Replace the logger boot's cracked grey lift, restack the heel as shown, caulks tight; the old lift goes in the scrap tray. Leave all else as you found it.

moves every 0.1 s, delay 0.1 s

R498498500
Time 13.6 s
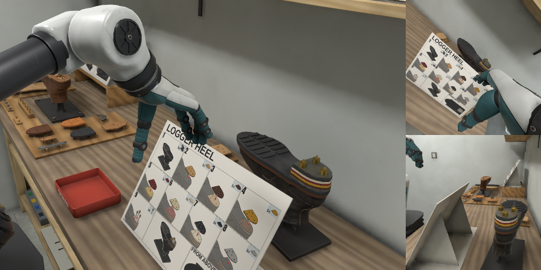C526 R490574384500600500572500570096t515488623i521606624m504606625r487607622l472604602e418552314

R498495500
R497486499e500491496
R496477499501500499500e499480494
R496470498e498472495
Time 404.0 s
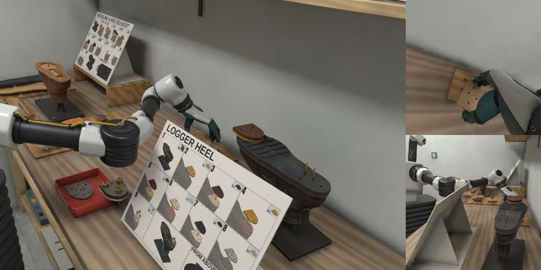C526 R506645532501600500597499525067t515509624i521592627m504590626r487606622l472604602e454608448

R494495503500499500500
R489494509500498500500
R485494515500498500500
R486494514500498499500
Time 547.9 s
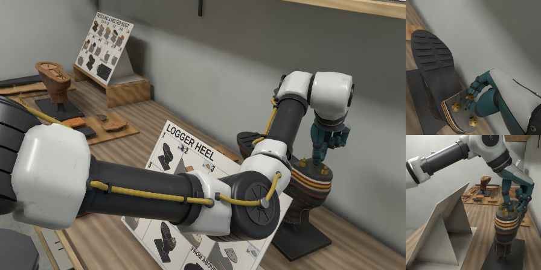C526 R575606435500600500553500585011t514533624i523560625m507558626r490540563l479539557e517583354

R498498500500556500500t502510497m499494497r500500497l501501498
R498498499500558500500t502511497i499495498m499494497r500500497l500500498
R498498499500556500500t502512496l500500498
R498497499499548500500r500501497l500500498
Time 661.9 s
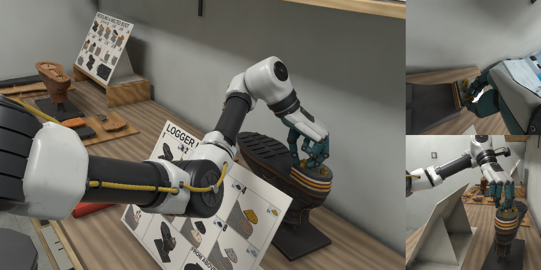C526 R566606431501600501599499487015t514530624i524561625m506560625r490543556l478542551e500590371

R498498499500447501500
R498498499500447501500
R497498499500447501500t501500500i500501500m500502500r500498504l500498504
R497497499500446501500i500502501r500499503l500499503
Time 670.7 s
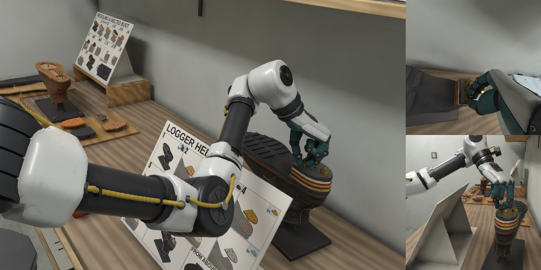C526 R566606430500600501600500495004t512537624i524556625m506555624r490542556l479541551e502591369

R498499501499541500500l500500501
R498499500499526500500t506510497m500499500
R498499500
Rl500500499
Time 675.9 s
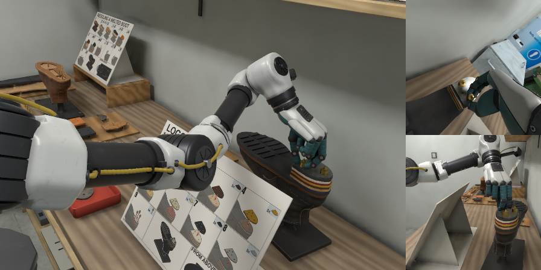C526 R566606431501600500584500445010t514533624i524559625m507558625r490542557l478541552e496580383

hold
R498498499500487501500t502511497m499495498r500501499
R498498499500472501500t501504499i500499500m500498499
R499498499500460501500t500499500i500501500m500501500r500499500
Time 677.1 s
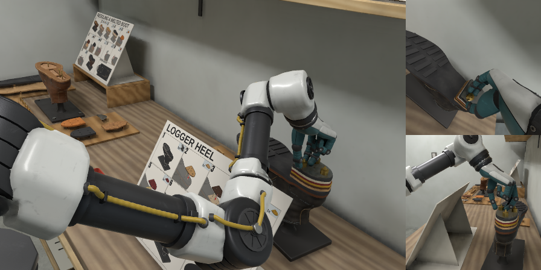C526 R566607430501600499571500570019t514529624i523564625m506563625r490541559l478540553e517590346

R499498500500453501500m500501500r500500502l500500502
R499498500501455501500r500500505l501499504
R499498500501456501500
R499498499500457501500
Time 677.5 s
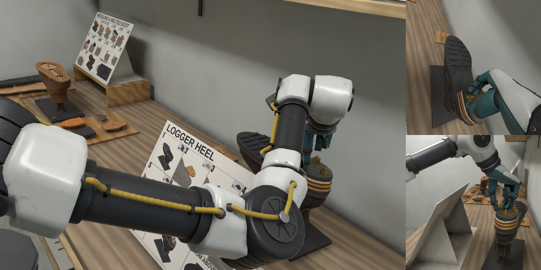C526 R566607430501600499512501599021t515529624i523564625m506565625r491541563l478539557e523581342

R498498500500463501500
R498498500500468500500
R497498499500478500500
R496497499
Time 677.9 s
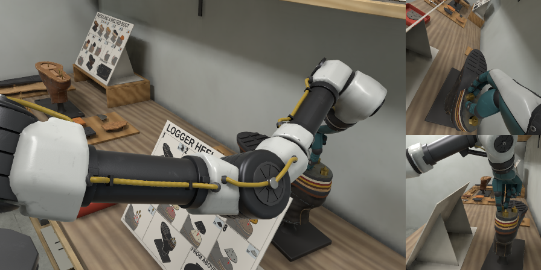C526 R567607431500600499460501592021t516529624i523564625m506565625r491541566l479539559e520573358

hold
hold
hold
Rt500502500i500499500m500498500
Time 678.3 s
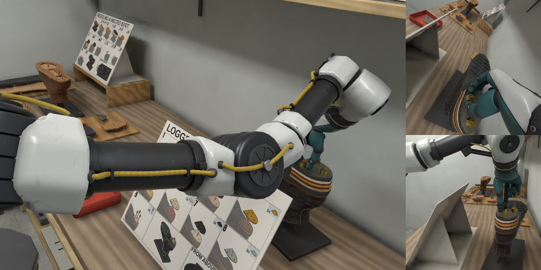C526 R566606431500600499452501588021t515529624i523564625m506565625r491541566l479539559e519570363

R497499499501502500500t500505500i500496500m500495500
Rm500495500
R498498498500503500500t500499500i500496500m500495500
R498498499500505500500t500498500i500496500m500496500
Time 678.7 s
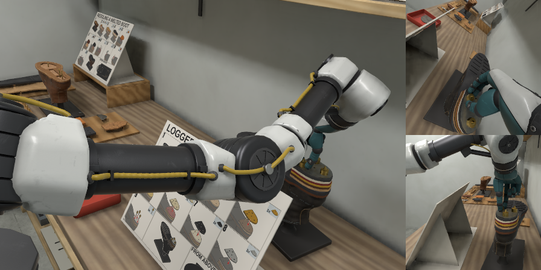C526 R566607431500600500454500589014t515532624i523561625m506561625r491541566l479539559e519571361

R498498498500509499500t500504499i500499500m500499499
R499498497500519499500t500510498i500498499m500497498r499500498l500501498
R499498497500529500500t501515496i499496498m500495497r499500497l501500497
R498498498501537500500l501500497
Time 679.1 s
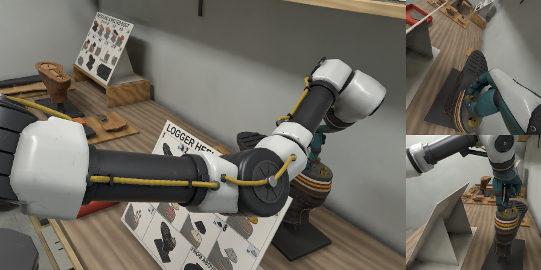C526 R566607431501600499467501594011t515533624i524559625m506559625r490541565l479539559e521575355

R497497499501541500500r500500497l501501498
R497497499501544500500i499495498m499494498r500500497l501500498
R498498500501546501500i499494498l500500498
R498498500500549500500r500500497l500500498
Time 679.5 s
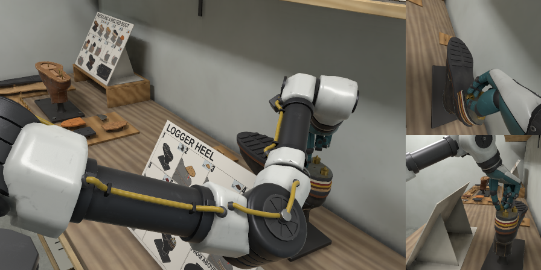C526 R566607430501600500521500598010t515535624i524560625m506559625r490541562l479540555e523581340

R498499500500553500500i499497500r500501497l500500498
R498499501500557500500l500501498
R499500501500559501500t501509497i499497499r500501498l500501498
R499500500499559501500m500496498r500501498
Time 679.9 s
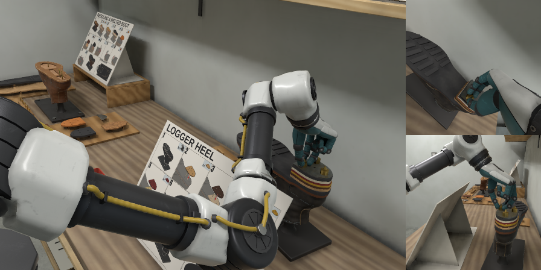C526 R566606430500600501581499558006t515537623i523558625m506557625r490541558l479540553e514592349

R498500500499557500500t502511497i499496499l500501499
R498500501499556500500m500497499r500501499
R498503501498550501500t502505499i500497499m500498499
R498505501498544501500t502506498
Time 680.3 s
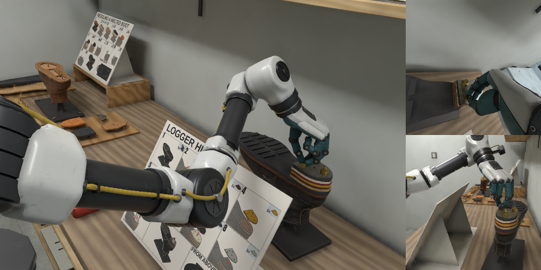C526 R566605430501600502598499482000t514540622i523555624m506555624r490542556l478541551e500589372

R497505501499531501500
hold
R497504500499504501500
hold
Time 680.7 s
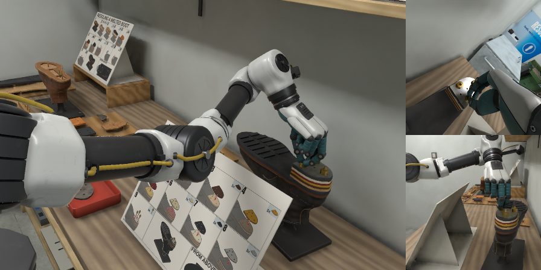C526 R566605430501600501581500441000t513540622i523554623m505555623r490543556l478541551e496577384

hold
R498504501499486501500l500501500
R499504501499471501500t503502500i500502501m501500500r500499502l500500501
R499505500499460501500t502494501i500507501m501506501r500498507l501498506
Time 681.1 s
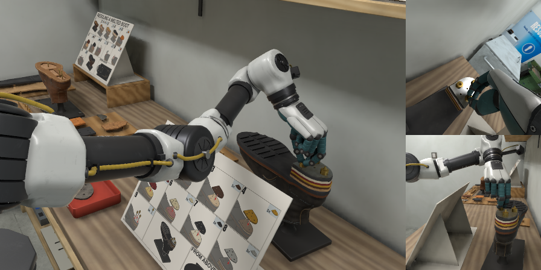C526 R566605430501600501584499445000t513540622i523555624m505556624r490543556l478541551e496579383

R499504500499454501500t501489502i500509501m501509501r500498508l500498506
R498503500499449501500t500488502i500508501m500509501r500498507l500499505
R497502499499447501500t500488502m500505501r500500504l500499504
R496502498499446501500t500489503m500501501r500500502
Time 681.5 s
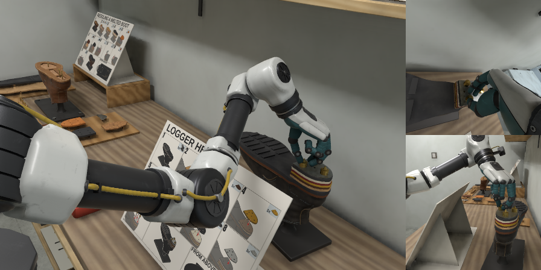C526 R566605431501600501600499503013t516535623i523563625m506564625r490540564l478540557e503592367

R497500499499445500500t500496501
R497498499500446500500t500501500
R497498499500447501500t500503499
R498498500500450501500
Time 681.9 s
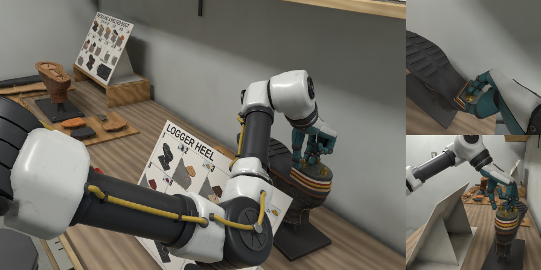C526 R566607430501600499571500571023t515526625i523565625m506563625r490540566l479539560e517590346

R499498500501453501500m500501500
R499498500501455501500t500501500
R500498500500456501500
R499498500500458500500
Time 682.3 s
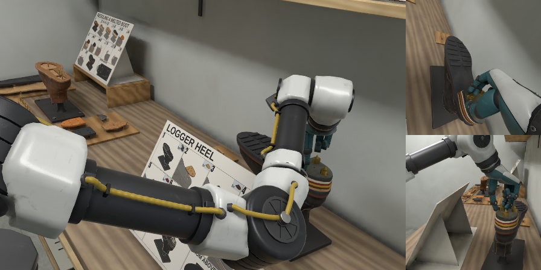C526 R566607430501600499512501599021t515528624i523565625m506565625r490540566l478539560e523581342

R498498501501462500500
R498497500501468500500
R497497499500478500500
hold
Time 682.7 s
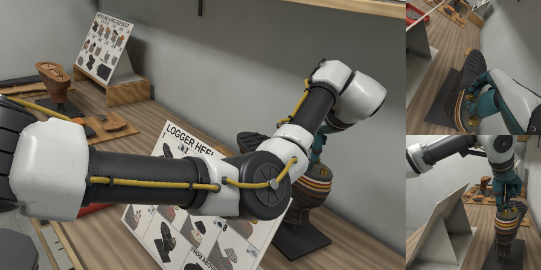C526 R566607431500600500460500592021t515529624i523565625m506565625r490540566l479539560e520573358

R497498498
R498498497500500500500
hold
hold
